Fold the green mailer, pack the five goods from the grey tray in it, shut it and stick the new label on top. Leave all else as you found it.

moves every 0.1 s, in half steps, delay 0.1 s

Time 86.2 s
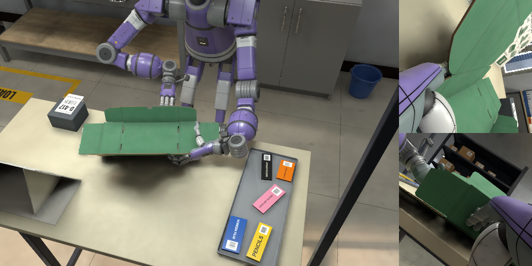C548 R465781524497577436497436423096t515488623i521605624m504606625r487607621e394746591 L479765476428494569563453562096t515536606i522370607m504369608r488369604e547755530

R498486471514500499500e497480470
R498488474516500501500i500502499 Li499501500
R501490484510500500500
hold
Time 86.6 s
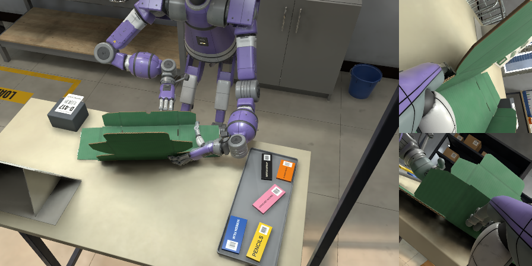C548 R465778519497582443497443418096t515488623i521604624m504606626r487607621e394744586 L479765476428494569563453562096t515536606i521370606m505369607r488369604e547755530

Ri501503499 Li500501501m499501501
hold
hold
Lm499502501
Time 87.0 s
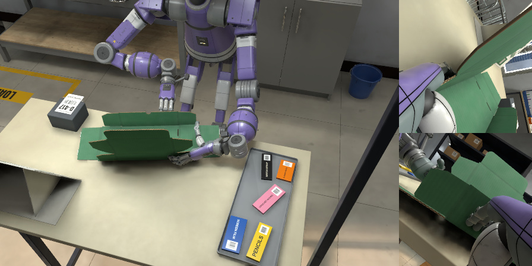C548 R465778519498583444496444417096t515488623i521605624m504606625r487607621e394743586 L479765476428494569563453562096t515536606i521370607m504369608r488369604e547755530

Ri501501499
Ri501500500
Ri500498501
Ri500497501
Ri500496501
Ri500499500 Lm499502501
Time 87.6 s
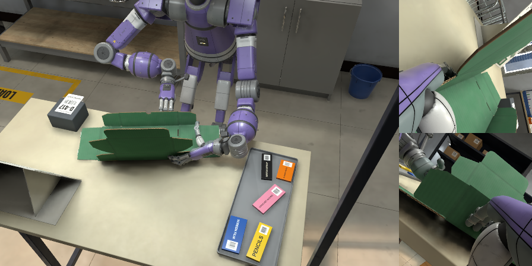C548 R465778519498583444496444417096t515488623i521602625m504605626r487607621e393743586 L479765476428494569563453562096t515536606i521371607m504369608r488369604e547755530

Ri500503499m500502499 Li500499500
Ri500505499
Rm500503499 Lm499502502
Ri500502500
Ri500502499m500501500 Li500501500
hold
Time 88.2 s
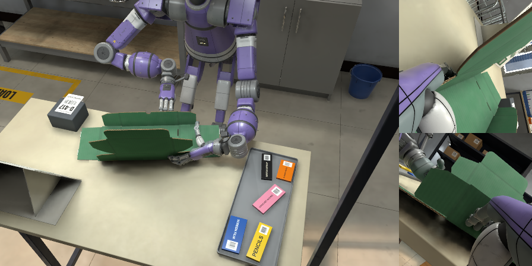C548 R465778519498583444496444417096t515488623i521604625m504607625r487607621e393743586 L479765476428494569563453562096t515536606i521370607m504369608r488369604e547755530

Ri500503499m500500501
Ri500503499
Rm501501500 Lm500502501
hold
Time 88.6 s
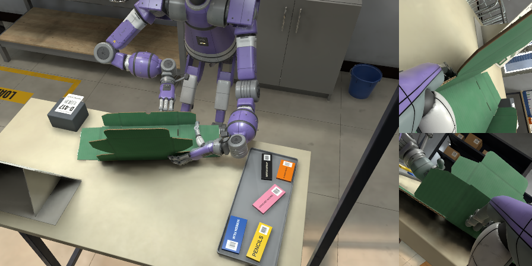C548 R465778519498583444496444417096t515488623i521604625m504606626r487607621e393743586 L479765476428494569563453562096t515536606i521371607m504370609r488369604e547755530

Ri500503499
Lm500502500
hold
Rm499500500
Ri501503499 Lm499502501
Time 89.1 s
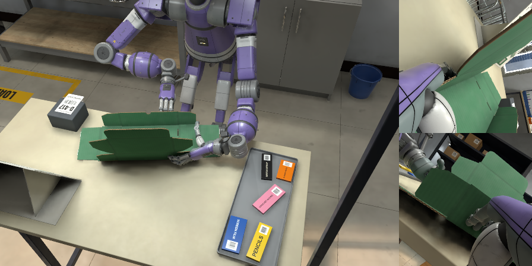C548 R465778519498583444496444417096t515488623i521605624m505606625r487607621e393743586 L479765476428494569563453562096t515536606i521371607m504370608r488369604e547755530

R500498510
R498496524
R499494534
R501494537t500501501i500499500m500499500r500499500
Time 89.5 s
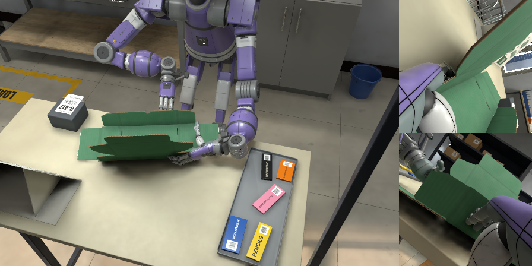C548 R465777522497583444497444417096t515487623i522607624m504606625r487607621e393743587 L479765476428494569563453562096t515536606i521371607m503371609r488369604e547755530

R504494538 Lm501499500
R504494538497500500500t500507502i499498501m500498500r500497500e501506514
R507486525490502503500t500504501i499494501m500495500r500494500
R511476507484504502500t500505501i500491501m500493500r500494500
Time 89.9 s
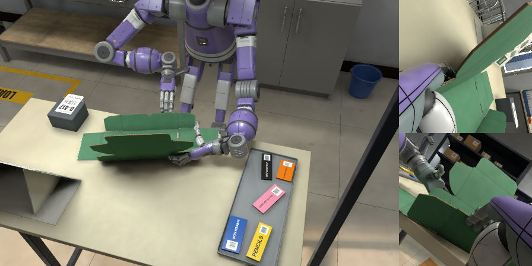C548 R465776530497582443496443418096t515491624i521605624m504605625r488604621e392744591 L479765476428494570563453562096t515536606i521371607m504370609r488369604e547755530

R510472480488504501500t500505500i500492501r500494500
R502474453498502501500t500507500i500494500m500494500r500494500
R494486436506498501500t500509500i500494500m500495500r500494500e498476461
R491500433510496500500t500505500i500494500m500494500r500493500e492470463
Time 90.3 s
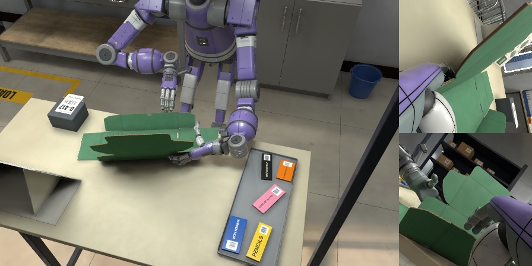C548 R466771524495579438496438421082t515499624i521594625m504597625r488596621e395746588 L479765476428494569563453562096t515536606i521371607m504370609r488369604e547755530

R483504445517496499500t500508500i500491500m500490500r500489500e485462474
R475498461523494497500t500511500i500493500m500488500r500488500
R473488478523494497500t500511500i500490500m500488500r500489500
R477484490519494498500t500509500i500495500m500495500r500495500
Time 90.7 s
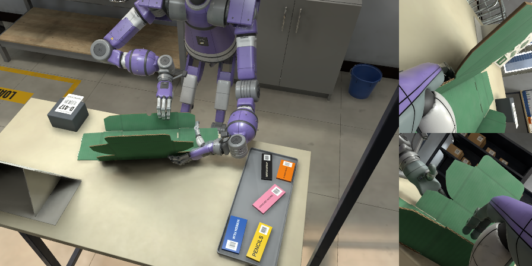C548 R462771514498586449498449414060t515510625i521585625m504585625r488583621e392738582 L479765476428494569563453562096t515536606i521371607m504370609r488369604e547755530

R488496491t500503500i500495500m500495500r500495500
R497518487t500502500i500495500m500495500
R500522490i500499500m500499500
R499512496t501511498i500494499m500497499
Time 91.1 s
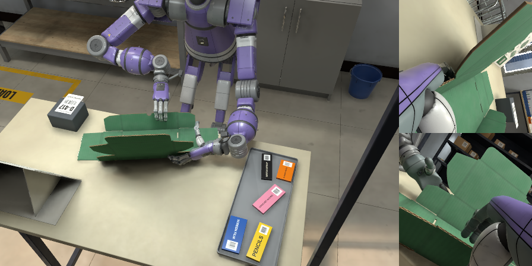C548 R460772512499589454500454411047t515515625i521577625m504577625r488577621e389735582 L479765476428494569563453562096t515536606i521371607m504370609r488369604e547755530

Rt500502500i500499500m500499500
Rt500508499i500494500m500496500
Rt500498501i500500501m500499501r500499500
R505490496504496499500t500501500i500499500r500498500
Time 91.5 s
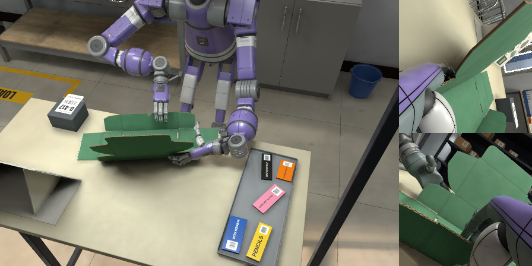C548 R460773512499589454500454411037t515522624i521573625m504575625r488577621e389735583 L479765476428494569563453562096t515536606i521371607m504370609r488369604e547755530

R508478494510490500500t500497500i500501500m500499500
R507478487510492500500t500498500
R505488481508496501500
R507496477507498499500
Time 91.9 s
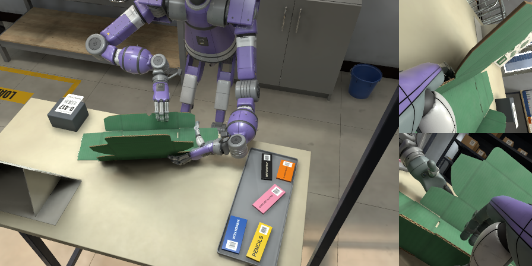C548 R462769510501591459504459409039t515520624i521574625m504574625r488575621e389732580 L479765476428494569563453562096t515536606i521371607m504370609r488369604e547755530

R506496475507500499500e506488472
R506496475508500501500e508486471
R506496475511500501500t500501500e510484470
R505496474516500501500
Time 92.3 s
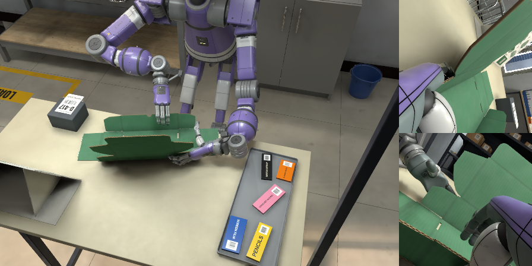C548 R463769505501594465505465407041t515518624i521574625m504574625r488575621e390729575 L479765476428494569563453562096t515536606i521370607m504370608r488369604e547755530

R502498473518500501500t500502500
R502500473518500501500
R502500473518500501500t501503500
R502502473518500501500t501504500 Lm499500500
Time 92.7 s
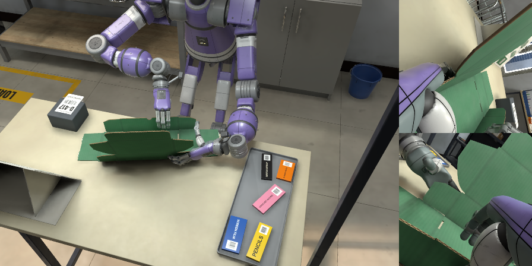C548 R463769500501598479505479402042t515517625i521574625m504574625r488575621e393725567 L479765476428494569563453562096t515536606i521370607m504369608r488369604e547755530

R500504474518500501500
R500506474518500501500
R500508474516500501500t500505500
R500508474513500500500
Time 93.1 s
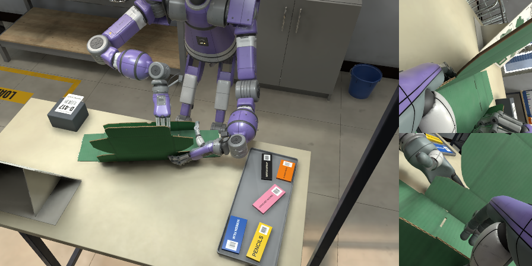C548 R464770495500600492505492400041t515518625i521574625m504574625r488575621e396723562 L479765476428494569563453562096t515536606i521370607m504369608r488369604e547755530

R502508476510500500500
R502508476507500499500t501505499
R502510476507500499500e514492482 Lm499502501
R500512477507500499500
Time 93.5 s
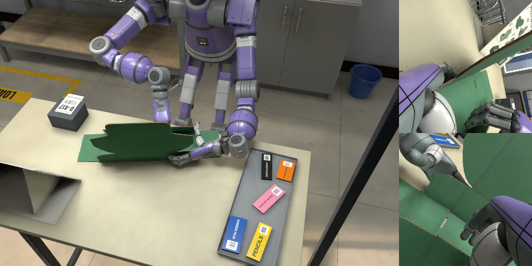C548 R464772491500600498505498400041t515518625i521574625m504574625r488575621e399722559 L479765476428495569563453562096t515536606i521371607m504369608r488369604e547755530

R500514480507500502500
R502510486504500502500t501506499 Lr499501501
R499506493
Lm499502501r499502501
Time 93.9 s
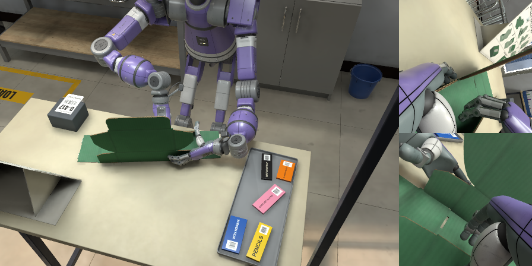C548 R464774488499600502505502400041t515518624i521574625m504574625r488575621e401721556 L479765476428495569563454562096t515536606i521371607m504369608r488368604e547755530

Rt501507499
Lr499502502
Lm499502501
hold
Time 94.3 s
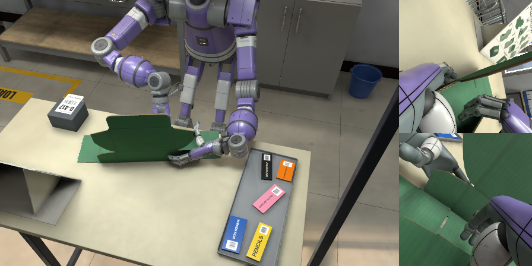C548 R464774488499600502505502400040t515519624i521574625m504574625r488575621e401721556 L479765476428495569563454562096t515536606i521371607m504370608r488369604e547755530

R502504493499502498500t500507499
R506506488497504500500
R508510484494504499500
R505514484494504499500 Lr499503502
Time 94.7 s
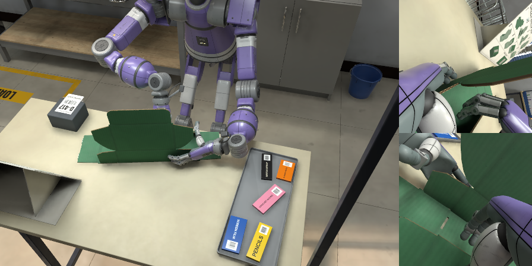C548 R465774487500600501503501400041t514518624i521574625m504574625r488575621e402722556 L479765476428495569563454562096t515536606i521371607m504370608r488368604e547755530

R502520486494502499500
R500524487494500499500t503510499 Lm500501501r498504503
R500524490496500501500t504513500 Lr498505503
Rt505516500
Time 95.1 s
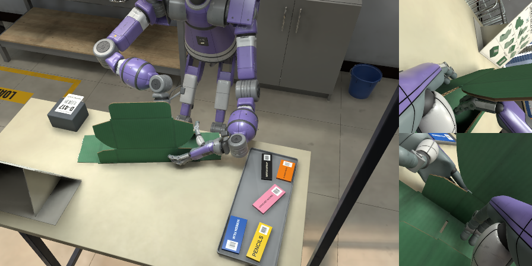C548 R465775485500600498503498400047t512512624i521574625m504574625r488575621e403723555 L479765476428495569563454562096t515536606i521371607m503370608r488367603e547755530

Rt506518499
Rt507520499 Lr498505503
R498522497t507521499 Lr498506504
Rt508522498 Lm501500500
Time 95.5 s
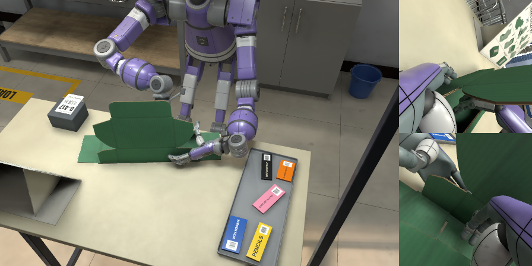C548 R465775484500600499503499400046t512513624i521574625m504574625r488575621e404723555 L479765476428495569563454562096t515536606i521371607m504370609r488368603e547755530

Rt508523498
Rt508524497 Lm500499499
Rt508522497 Lr497507505
Lr497508506
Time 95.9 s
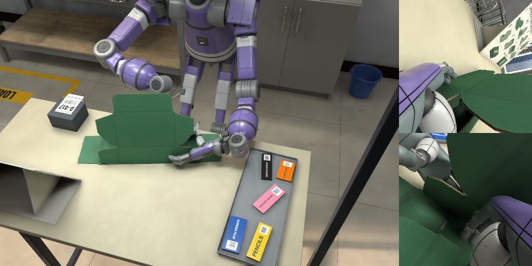C548 R465775484500600499503499400040t514519625i521574625m504574625r488575621e404723555 L479765476428495569563454563096t515536606i521371607m504370608r488367603e547755530

hold
Rt507519497 Lr497509506
R499520496
Lr497509506
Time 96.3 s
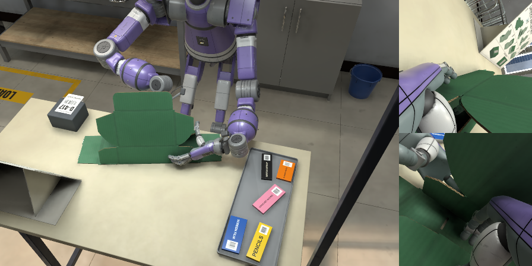C548 R465775484500600499502499400039t515520625i521574625m504574625r488575621e404723555 L479765476428495569563454563096t515536606i521371607m504370608r488368603e547755530

Rt507519496 Lr497509506
Lr497510506
hold
Rt507518496 Lr497510507
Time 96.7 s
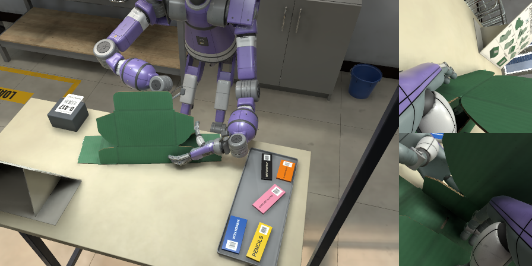C548 R465775484500600499502499400039t515520624i521574625m504574625r488575621e404723555 L479765476428495569563454563096t515536606i521371607m504370608r487368603e547755530

hold
hold
hold
Lr498510506
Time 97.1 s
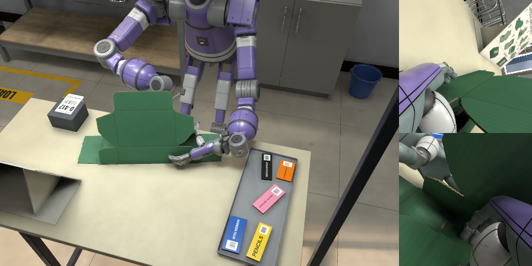C548 R465776484500600499502499400039t515520624i521574625m504574625r488575621e404723555 L479765476427496569563454563096t515536606i521371607m504370608r487368604e547755530

Rt507517497
Lr498511506
hold
hold
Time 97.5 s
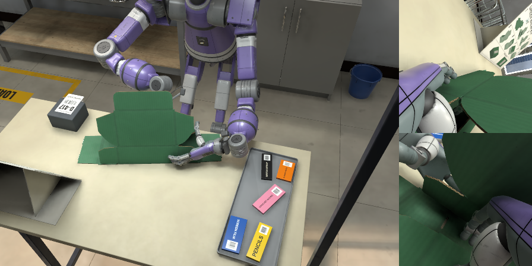C548 R465776484500600499502499400039t515520624i521574625m504574625r488575621e404723555 L479765476427496569563454563096t515536606i521371607m504370608r487369604e547755530

R498508501 Lr498510507
R493498508502502499500t506516497
R494486515
R497478522 Lr498510506
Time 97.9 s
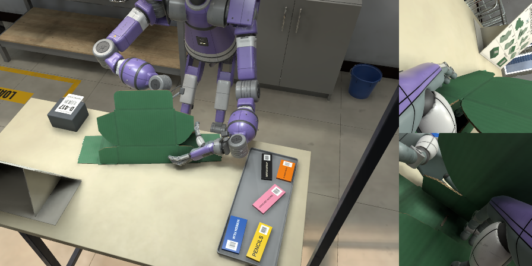C548 R464775485500600500502500400033t519526624i521574625m504574625r488575621e403723555 L479765475428495569563454563096t515536606i521371607m504370608r487370605e547755530

R497476532493500501500t501507498 Lr498508504
R497478538488500501500t500502499e474494522 Lr499505502
R498482540484500499500t498499500e474498528 Lr500502501
R499486541480500500500t498496501e473506531 Lr500499500
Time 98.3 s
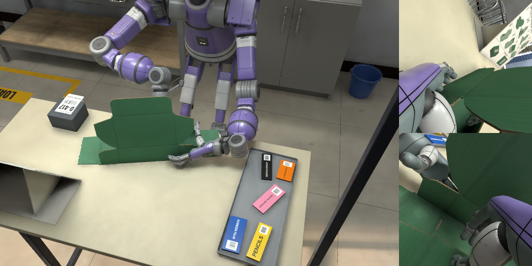C548 R464769493500600493502493400028t519531622i521574625m504574625r488575621e398721560 L479765476428495569563453562096t515536606i521371607m504370608r486376609e547755530

R499494544474500500500t497495501 Lr501498499
R500498546472500499500t497494501 Lr501497498
R500500546470500498500t497493501 Lr501497498
R500506546469500499500t498494501 Lr501497498
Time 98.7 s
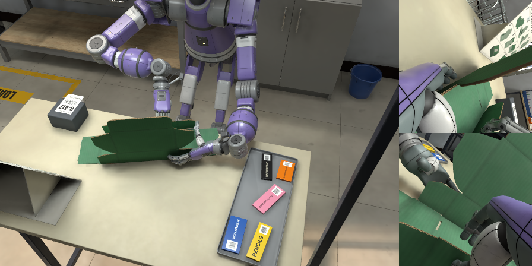C548 R463768501500596474502474404035t516524624i521574625m504574625r488575621e393726568 L479765476428494569563453562096t515536606i521371607m504370608r487372606e547755530

R500506533477500500500t499495501
Lr500498499
Rt500499500 Lr500498499
hold
